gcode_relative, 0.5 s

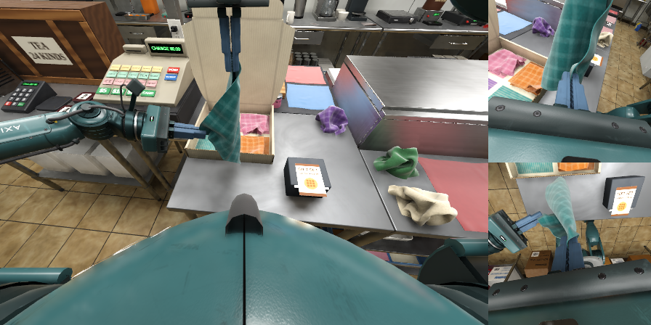R 424 22 375, -12 -1 -99, 8 -100 0, 2. L 415 109 218, 20 -92 -33, -98 -21 -1, 2. Base. Head 0 52. Camera 104 0 496, 62 0 -79, 0 -100 0

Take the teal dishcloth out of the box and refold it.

T1 G91 G1 X-11.6 Y-5.8 Z-6.2 A0.8 B-2.2 C18.5 S0.0
T2 G91 G1 X-7.4 Y20.6 Z13.1 A8.1 B1.9 C-4.0 S0.3
